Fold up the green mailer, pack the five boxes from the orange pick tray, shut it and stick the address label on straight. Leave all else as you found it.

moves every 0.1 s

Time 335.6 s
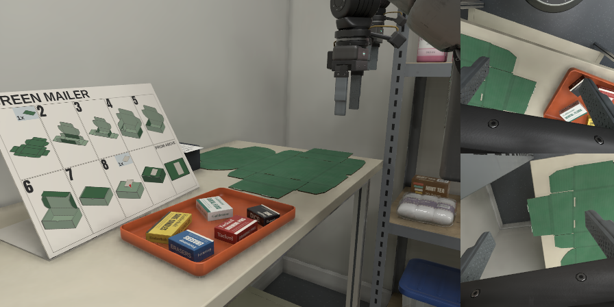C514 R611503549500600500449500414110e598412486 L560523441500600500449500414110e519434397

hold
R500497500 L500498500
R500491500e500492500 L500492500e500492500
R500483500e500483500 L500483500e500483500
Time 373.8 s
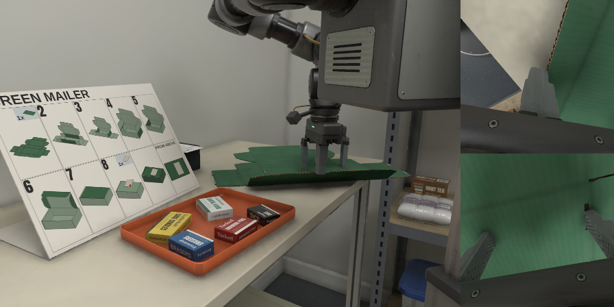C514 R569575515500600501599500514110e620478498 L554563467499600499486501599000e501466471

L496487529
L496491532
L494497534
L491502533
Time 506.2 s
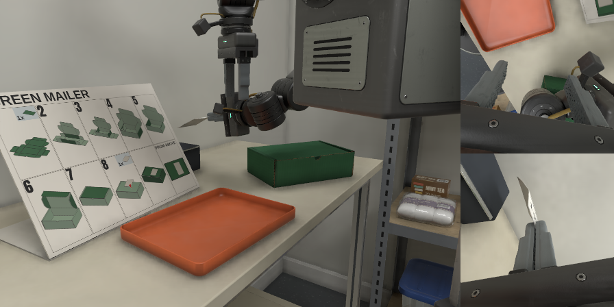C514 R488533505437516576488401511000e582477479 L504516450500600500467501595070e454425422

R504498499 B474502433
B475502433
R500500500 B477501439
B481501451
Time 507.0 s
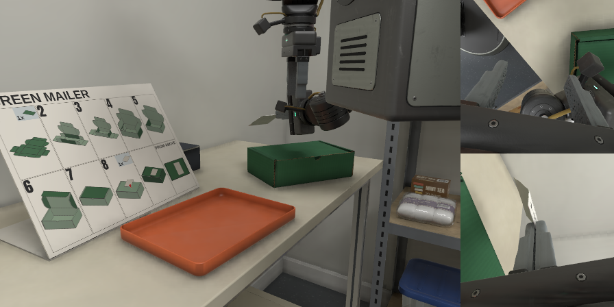C514 R532532507459516590492401513000e616476459 L534515450499600500493500600070e477425437

hold
hold
hold
hold
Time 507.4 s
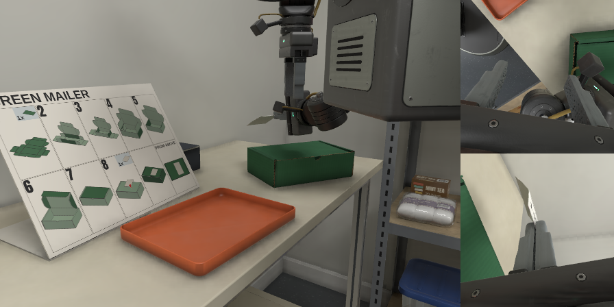C514 R532533508459516590491401513000e615476459 L533516450500600500493500600070e477425437

hold
hold
R510504493499503500500e500496501 L503503515500498500460
R522507484499506500500 L508506530500495500460
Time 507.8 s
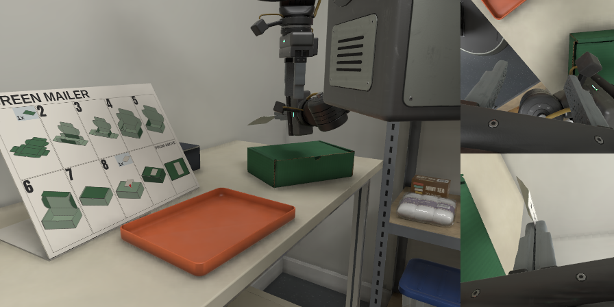C514 R532533508459516590491401514000e615476459 L533516451500600500493500600070e478426438

R534509477499509499500 L513510545501492500460
R540512475499511499500 L516513556501491501460
R537511476500510500500 L517514562501490501461
R528509481500508500500 L517514562502490500500e542515516
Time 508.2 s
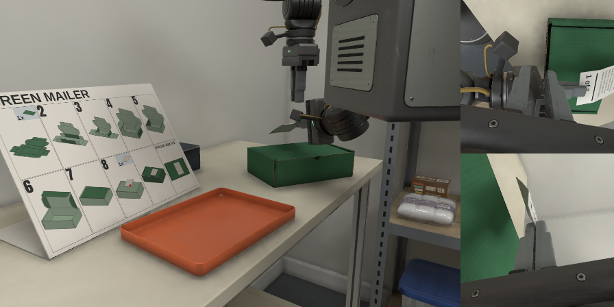C514 R547538497472518594493402516000e619477460 L539521473499600500480500598011e489432444

R516505489500505500500 L516514562502489500500e546516514
R506501496 L515513559502490500500e550519512
L513511551502492500500
L511509540502494500500
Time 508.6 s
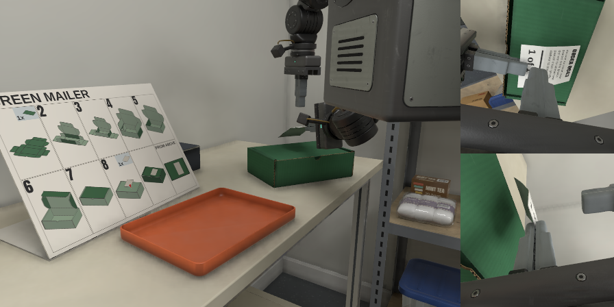C514 R551539494476518595493402517000e620478460 L545526495499600501467499594000e510440449

R500500500 L506505522502496500500
L502501508
hold
hold
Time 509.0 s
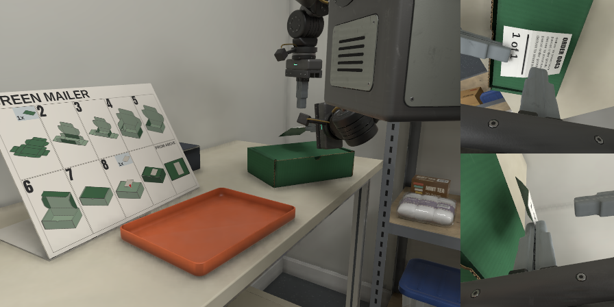C514 R551539494476518596493402517000e620478460 L547528503499600502463498593000e516443450

hold
hold
R499510500 L500504500
R497519499 L499508500
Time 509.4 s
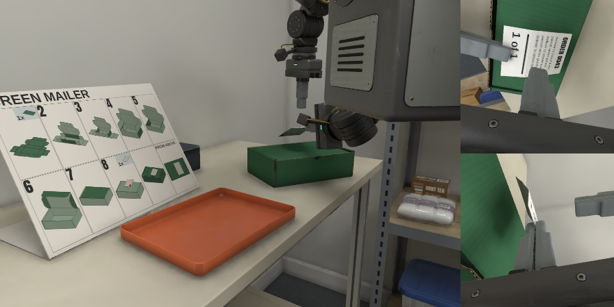C514 R551539494476518596494402517000e619479460 L548528503499600502463498593000e516443450

R498522498499500499500 L498512499
R500520498497500498500 L498514500
R501518497495500498500 L500516500
R502515497495500498500 L501516500
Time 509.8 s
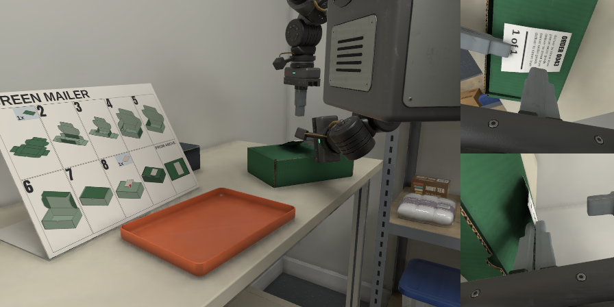C514 R551548493477520595492402519000e619485458 L547533503499600502463498593000e515447451

R502512497496500499500 L500513500
R501508498 L499510500
R500504499499500499500 L499505499
hold
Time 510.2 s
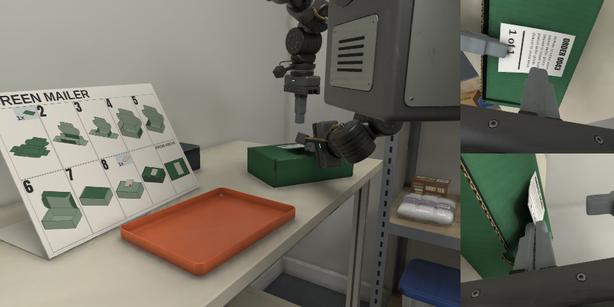C514 R551552492477525594491403524000e620488458 L547538503499600502463498593000e515450451

hold
hold
L500500500
L499502500
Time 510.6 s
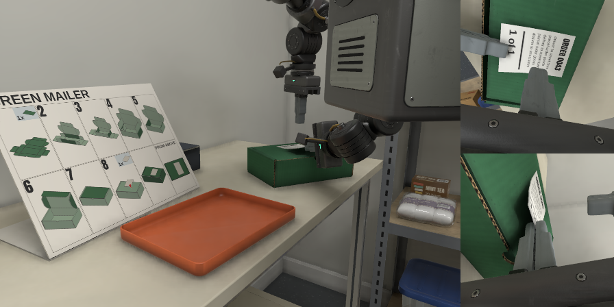C514 R551553492477526594490403524000e620488458 L547538503499600502463498593000e515450451

R500500500500502500500 L500514500
R501500501500503500500 L500525500
L501530500
R501499501500501500500 L500527501
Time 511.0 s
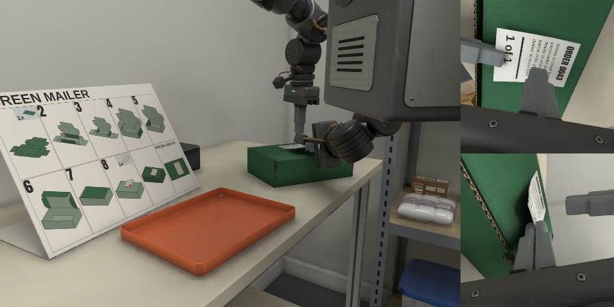C514 R552553492480526594491403524000e621490458 L547547503499600502463498593000e516456452

L500523500
L500518499
L500514499
L500511500
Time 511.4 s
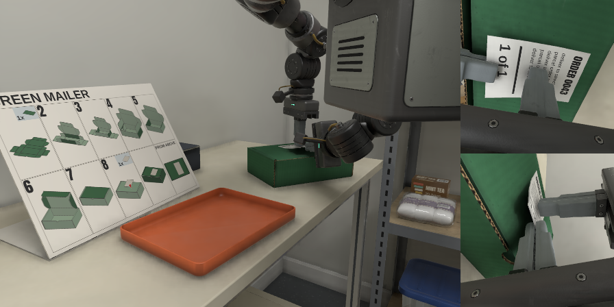C514 R552553492480526595491404525000e621490458 L547554503499600502463498593000e517462452

L500509500
L500509500
L500509500
R500497500501500501514
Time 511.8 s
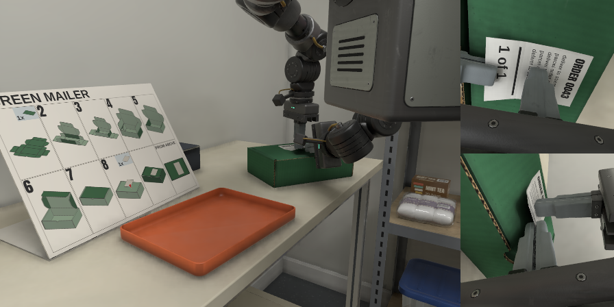C514 R552553493480527594490404525001e622491458 L547556503499600502463498593000e517463452

R500497500501500501508
hold
R500500499
hold
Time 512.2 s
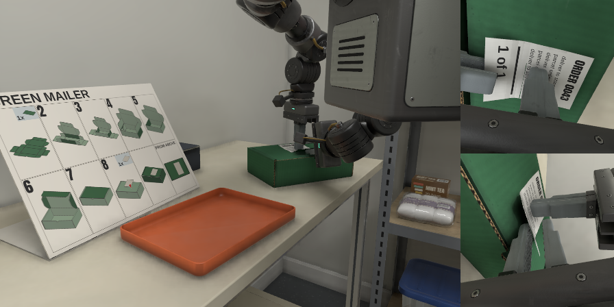C514 R552553493480526594490404525015e621490458 L547557503499600502463497593000e517464452

hold
hold
hold
R500500500
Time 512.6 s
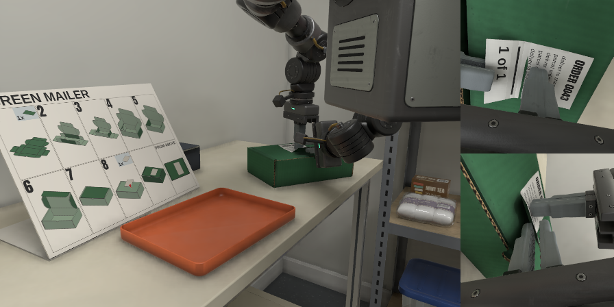C514 R552552492480526594491404524008e621490458 L547557503499600503463497593000e517464452

R501498496
R502496490
R504494482
R507492477e505500501 L500504501
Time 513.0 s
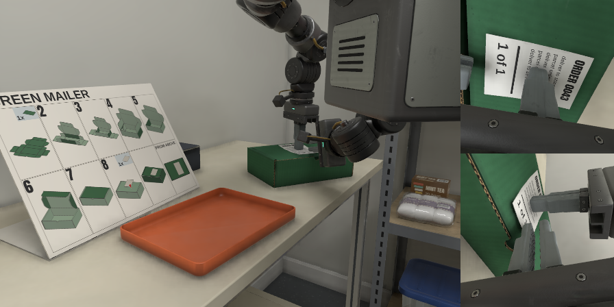C514 R553550486480526594490404525008e621489458 L547557503499600503463497593000e517464452

R517489474e511501502 L500501501
R527485474 L500498501
R534482476 L500496501
R534481480500501500540e527495505 L500494500500500500540
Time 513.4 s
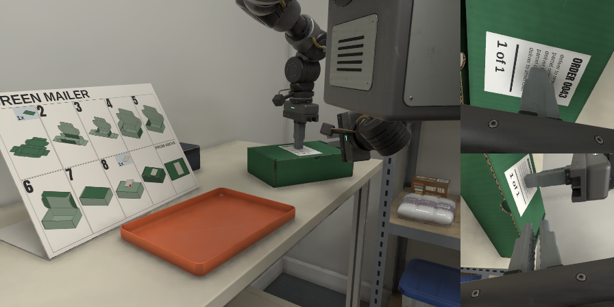C514 R564544475479526594490404525008e628487460 L547556503499600502463498593000e517463452

R521487488501501500540e518500502 L500495499500500500540
R508494496501501500538 L500497499500500500540
L500499500500500500537
R499501500500500500500
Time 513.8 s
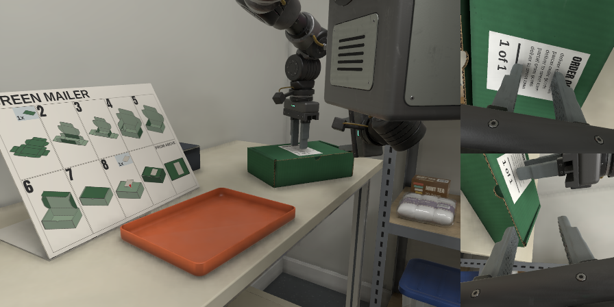C514 R568541473480526595491403524050e633487460 L547555503499600502463498593036e517462452

R500501500
L500501500
L500503500
L500505500
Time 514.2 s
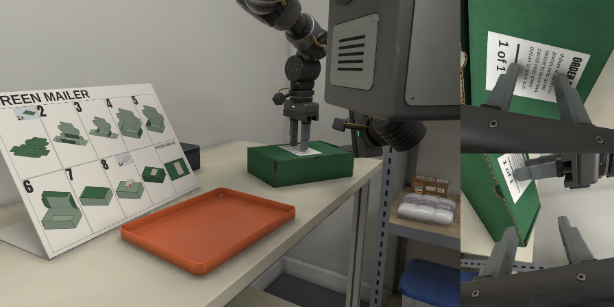C514 R568541473480526595491403524050e632487460 L547556503499600502463498593044e517463452

L500507500
L500507500
hold
R500500500
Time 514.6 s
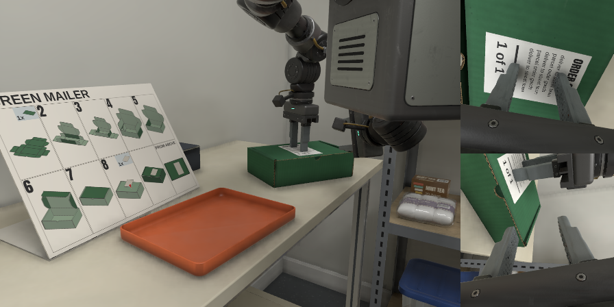C514 R568541473480526595491403524050e632487460 L547557503499600503463497593044e518464452

L500501499
L500498499
L500496500
L500494500500500500540
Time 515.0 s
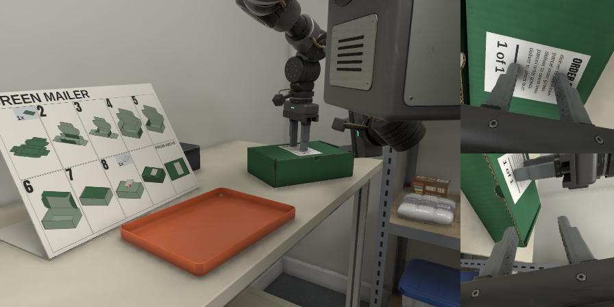C514 R568542473480526595491403524050e633487460 L547556503499600502463498593044e517463452

L500495499500500500540
L500498499500500500540
L500500500500500500540
L500500500500500500528
